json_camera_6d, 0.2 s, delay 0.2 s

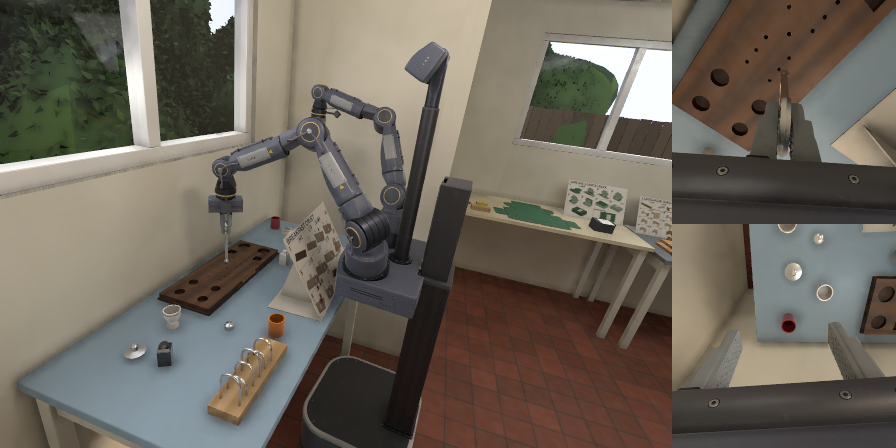R -93 -373 1594, -12 92 37, -21 34 -92, 77. L -387 20 1206, -11 92 37, 94 -2 33, 9. Base. Camera 721, 11 -92 -37
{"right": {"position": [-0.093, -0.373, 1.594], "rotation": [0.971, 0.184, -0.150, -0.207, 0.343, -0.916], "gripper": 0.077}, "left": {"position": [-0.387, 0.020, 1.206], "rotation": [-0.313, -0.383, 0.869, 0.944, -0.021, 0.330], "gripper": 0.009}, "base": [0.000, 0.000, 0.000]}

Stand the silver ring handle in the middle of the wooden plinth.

{"right": {"position": [-0.093, -0.373, 1.595], "rotation": [0.971, 0.184, -0.150, -0.207, 0.343, -0.916], "gripper": 0.077}, "left": {"position": [-0.395, 0.019, 1.246], "rotation": [-0.571, -0.362, 0.737, 0.813, -0.129, 0.567], "gripper": 0.000}, "base": [0.000, 0.000, 0.000]}
